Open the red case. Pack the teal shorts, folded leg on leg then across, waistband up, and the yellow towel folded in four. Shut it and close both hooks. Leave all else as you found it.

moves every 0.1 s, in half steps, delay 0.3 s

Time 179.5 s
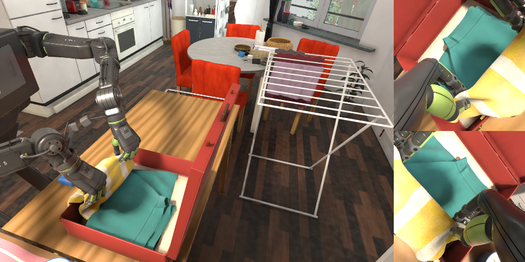C535 R425646366469595505595530501004t516535625i522554627m505554625r487548622l472549609e359584313 L437645408471595512420469552005t516472624i521452625m505453625r487452622l473451609e409574488

L501500502
hold
hold
hold
hold
R506502498497500499500 L504502501499500498500
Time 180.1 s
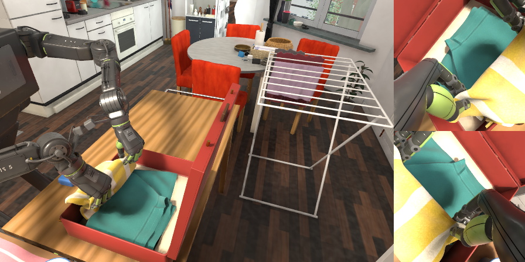C535 R428648366471595505596529502004t516535625i522554627m505554625r487548622l472549609e360585314 L440647407473596512420471552005t516472624i521452625m505453626r487452622l473451609e409576486

R513506496499500496500 L513508500
R522512495499502496500 L522514497499500496500
R527516493498502494500 L527516493498500494500
R529518493498500494500 L530518494498500494500
R529518493498500494500 L530518494498500494500
R529516493498500492500 L530516494498500492500
R529518493496500493500 L528518495498500492500
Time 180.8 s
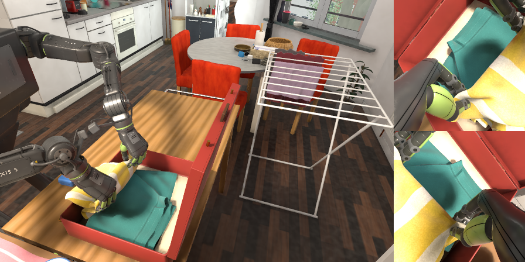C535 R432651365474596505596526501004t516535625i522554627m505554625r487549622l472549609e362587315 L445650406476596511419474552005t516472624i521452625m505453626r487452622l473451609e409578484

R529518493498500492500e516504511 L528518495498502492500
R529518493498500492500 L530518494497502491500
R529518493497502491500 L530518494497500491500e491530478
R529520493497502491500 L527520493499500490500e486538477
R529518493497500491500 L527518493497500491500e486536477
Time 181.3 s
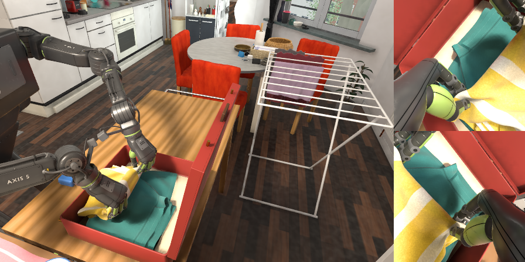C535 R441656362479598503598521501004t516535625i522554627m505554625r487549622l472549609e365589318 L453655404481598509418479553005t516472624i521452625m505452626r487452622l473451609e407583479

R529516493497500491500 L528516495497500491500e486534475
R530514494496500489500 L530514494496500489500e485530473
R530514494496500489500 L528516495496500489500e484524471
R523510494497500491500 L522512497497500491500
R516506497498500492500 L516506499498500492500
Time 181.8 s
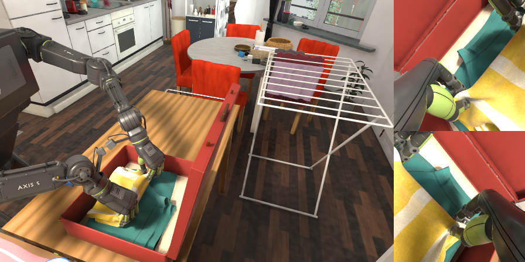C535 R449661360486599501599514500004t516535625i522554627m505555626r487549622l472549609e368592320 L461660402488599507416486553005t516472624i522451625m505452626r487452622l473451609e405591473

L506500500500500494500
R500498500m500487494
hold
hold
Rt505541478i496473487
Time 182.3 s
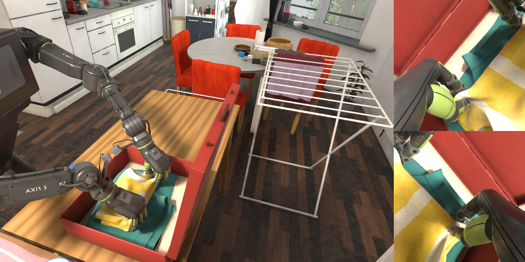C535 R455665358494600499600506500004t516536625i522554627m505555626r487549623l472549609e370594323 L468664400496600505416494553005t516471624i522451625m505452626r487452622l473451609e402595469

hold
R498496501499500498500
R498484501498500494500 L499486503496500495500
R500472500496500489500 L499472503496500489500
R501456502494502481500 L499456504494500481500
R501446502492502475500 L499446503493500477500
R500442500491500473500 L501442502492500475500e509496539
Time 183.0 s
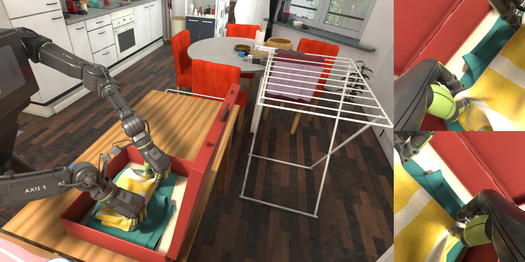C535 R456664358496600498600504500004t516536625i522554627m503554626r487549623l472549609e369594322 L468663400497600504416495553005t516471624i522451625m505452626r487452622l473451609e403594470

R500444500491500473500 L501446502493500473500
R502448499493500473500 L503450501493500473500
R502448499493500473500 L503452501491500473500
R502452499492500475500 L503454501492500475500
R502454499491502473500 L503456501492500475500
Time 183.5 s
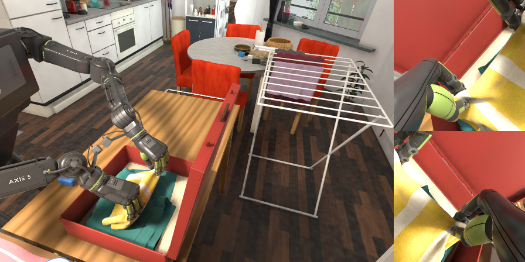C535 R457651358517598492599483500003t515536625i522555627m502555626r487549623l472549609e364592318 L470650400519598499417517553005t516471624i522450625m506452626r487452622l473451609e406592481

R502458499493502473500 L503458501493500473500t503463483
R503462501493500473500e490502495 L503464503493500473500
R504464501491500473500 L503466501491500473500
R504466499492500475500 L503468501492500475500
R502472499493500479500 L503474501493500479500
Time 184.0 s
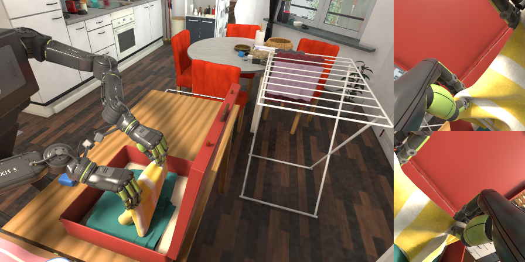C535 R459640357538591486593462502003t515537624i522555627m502555627r487549623l472549609e359593315 L472638399539592492423538551004t517470624i522450626m506451627r487452622l473451609e406592487

R501480502495500485500 L501482502495500485500
R501488502497500491500 L501490502e500498500
L499494503499500496500
hold
hold
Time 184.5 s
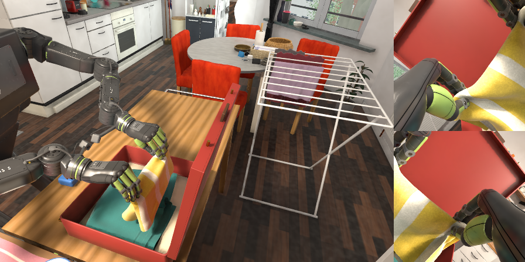C535 R461631357557580480582443505003t515537624i522555627m502555627r487549623l472549609e357594314 L473630398559580487433557548004t517469623i522449626m506451627r487452622l473451609e405596490

hold
hold
hold
hold
hold
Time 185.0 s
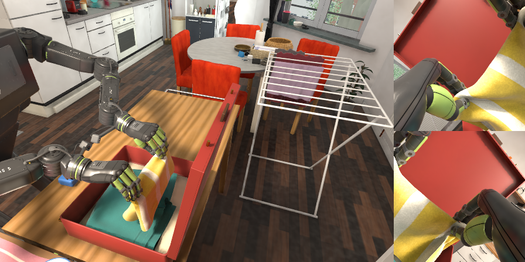C535 R461631357558579480581442506003t515537624i522556627m502555627r487549623l472549609e357595314 L474629398560579486434559547004t517469623i522449626m506451627r487452622l473451609e405595490

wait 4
R506498498499500498500 L506498500499500498500
R514502498499502496500 L516500499501500496500
R523504494498502494500 L526504496500500494500
R531504492498500492500 L532506494498500492500
R533506491498500492500 L532508494498500492500
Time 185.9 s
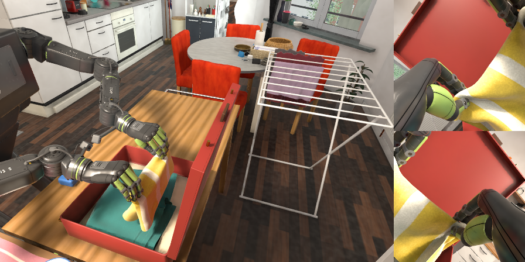C535 R462631356559578480581441506003t515537624i522556627m502555627r487549623l472549609e357595314 L475630398561578486435559548004t517469623i522449626m506451627r487452622l473451609e405595490

R527512493498500492500 L526512496498500492500
R512522498 L511522501
R496528501 L495530504
R481524506501500502500 L482526508501500502500e496510501
R472516509502500506500 L472516509502500506500
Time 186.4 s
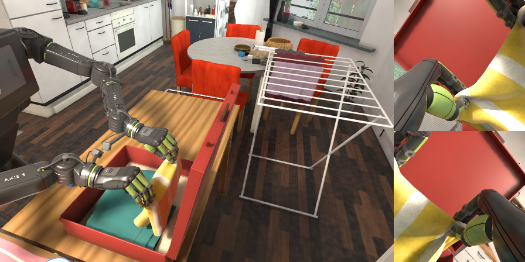C535 R471634354563575478577437507003t515538624i522556627m502555627r487549623l472549609e360598318 L483633396565574485438563547004t517469623i522449626m506451627r487452622l473451609e404598484

R466512511502500508500 L466510513502500508500
R463512510503500509500 L464510512501500510500
R463510510503502509500e491490490 L464512512501498510500
R464512512504500511500 L464514512504498511500
R465514509502500512500 L464514512504500511500
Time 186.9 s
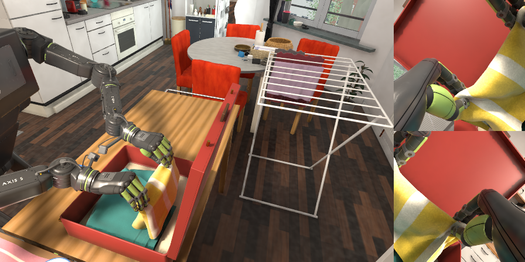C535 R465640356560577480579439506003t515538624i522556627m502555627r487549623l472549609e358601318 L478638397562577486436561548004t517469623i522449626m506451627r487452622l473451609e403601486

R465514509502500512500 L466514511504500511500
R466516511503500509500 L466516511504500511500
R467518509503500509500 L466518511504500511500e501498510
R468520511502500512500 L468520511504500511500e501498508
R470520510502500512500 L470518510503500509500e500502506
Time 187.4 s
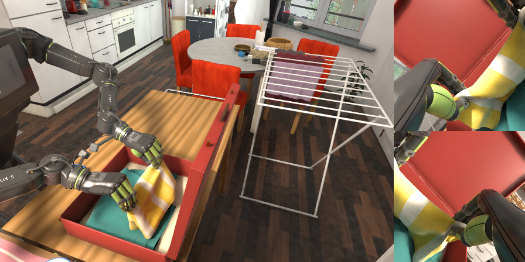C535 R455644358551584482586448504003t515537624i522555627m502555627r487549623l472549609e355599315 L468643400553584488430552549004t517469623i522449626m506451627r487452622l473451609e403602491

R475516508503500509500 L476516510502500508500
R481512506502500506500 L482512508502500506500
R489504504 L489504506501500504500
R494500502501500502500
R498496501
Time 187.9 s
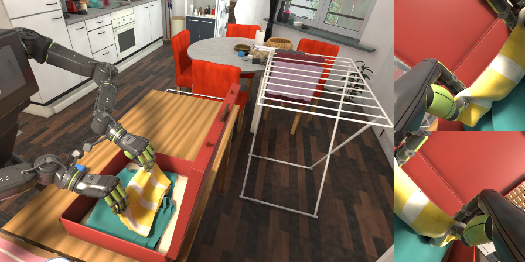C535 R448650360544589484590456503003t515537624i522555627m502555627r487549623l472549609e353599314 L460649402546588491426544550004t517470624i522449626m506451627r487452622l473451609e403602493

hold
hold
hold
R492502502499500503500 L493502504501500502500
R487506504500500506500 L487508504502500506500
R479512507503500509500 L479514507503500509500
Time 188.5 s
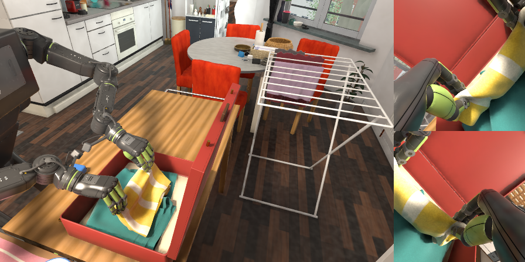C535 R447651361543589485590457503003t515537624i522555627m502555627r487549623l472549609e352599314 L459649402545589491425543550004t517470624i522449626m506451627r487452622l473451609e403602494

R475516508504500511500 L475516508504500511500
R473520509502500514500 L474518511502500514500
R472520509502500514500 L474518511502500514500
R472518509504500513500 L473518509505500515500
R473518509505500515500e501490497 L472518509505500515500
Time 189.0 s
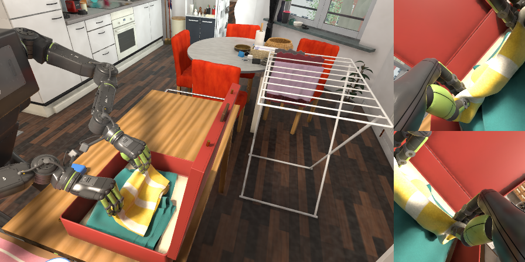C535 R442654362536592487593464502003t515537624i522555627m502555626r487549623l472549609e351599313 L455653403538592493422536551004t517470624i522450626m506451626r487452622l473451609e402603494

R475518506504500518500 L473516509506500517500
R475518508504500520500 L475518508506500519500
R473520509505500522500 L475518508506500519500
R475516508506500519500 L475516508506498519500e504490494
R477512506506500519500 L477512507506498519500
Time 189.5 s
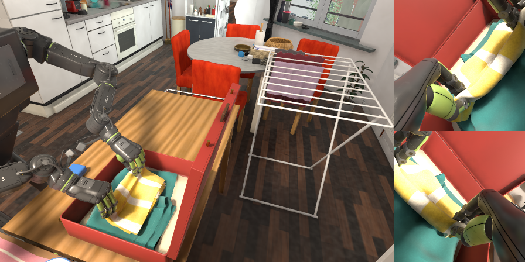C535 R435660364522597490597478501003t516537624i522555627m502555626r487549622l472549609e351597313 L447659405524597497418522553004t517470624i522450626m506452626r487452622l473451609e402603495

R478512505504500520500 L479510507504500520500
R483510506503500516500t505541478 L484510508504500518500
R487506506502500512500 L488506508504500511500
R491502503 L491502505502500506500
R494500502501500504500
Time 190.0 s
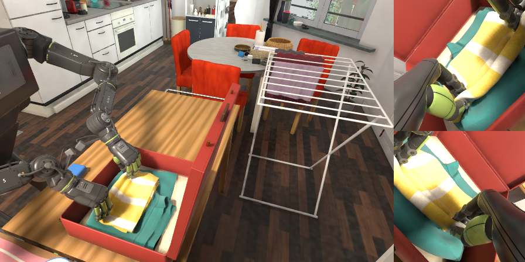C535 R428665365505600495600495500003t516536625i522555627m502554626r487549622l472549609e352596313 L441664407507600502415505553004t517471624i522451625m505452626r487452622l473451609e403602494

hold
R498496501500500500500
hold
hold
Rt505540479 L499496503t503463484i497522489
Rt503529487i498484493m502496496r499505500l499506501 Lt502472489i498512494m499503496r500494501l498494501
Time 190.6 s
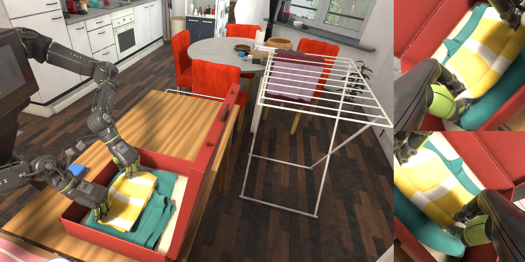C535 R427665366501600496600499500003t516536625i522554627m502554626r487549622l472549609e353596313 L440664407503600503415501553004t517471624i522451625m505452626r487452622l473451609e403602494

R498496501t500504497i499504499m501510499r500514501l498516502 L499494503t499493498i500489501m498486500r499484501l498482501
R498494501t499485500i499519499m501514500r499523501l500522500 L499494503t499509500i500476500m499476500r499476500l499476500
R499490503t499481500i498519498m501518500r500521499l502520499 L497492503t499513501i500478500m500481500r501483499l501481499
R497488503t499480500i499517498m501514500r501512498 L496490501t499515500i500482498m500484499
R495486504t500492500i500506499m500507500r501505499l501506499 L494486502t499506500i500494499m500493499r501494500l501495499
R495482504t500499500i501500500m500501500 L494480502t500501500i500499500m500497500
